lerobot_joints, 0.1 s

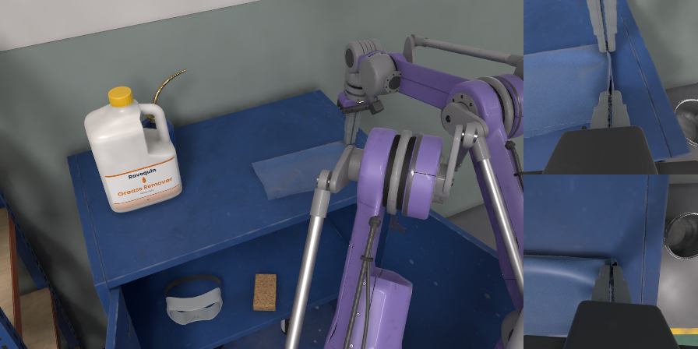R joints 7 46 104 2 83 -1, 651 -257 922, 6 2 -100, -12 -99 -2, 3. L joints -46 39 130 -42 52 54, 552 -246 924, 76 -8 -64, -11 -99 -1, 2. Torso joints 329. Camera -190 335 1680, 70 -29 -65, -40 -92 -3
{"right_j1.pos": 7.4, "right_j2.pos": 45.7, "right_j3.pos": 103.9, "right_j4.pos": 1.8, "right_j5.pos": 82.6, "right_j6.pos": -0.8, "right_grip.pos": 3, "left_j1.pos": -46.2, "left_j2.pos": 39.2, "left_j3.pos": 130.1, "left_j4.pos": -42.0, "left_j5.pos": 52.0, "left_j6.pos": 54.1, "left_grip.pos": 3, "t1.pos": 329.4}

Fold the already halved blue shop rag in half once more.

{"right_j1.pos": 5.6, "right_j2.pos": 43.4, "right_j3.pos": 100.8, "right_j4.pos": -0.6, "right_j5.pos": 81.9, "right_j6.pos": 1.1, "right_grip.pos": 4, "left_j1.pos": -44.8, "left_j2.pos": 34.6, "left_j3.pos": 127.5, "left_j4.pos": -39.4, "left_j5.pos": 49.8, "left_j6.pos": 53.9, "left_grip.pos": 0, "t1.pos": 329.8}
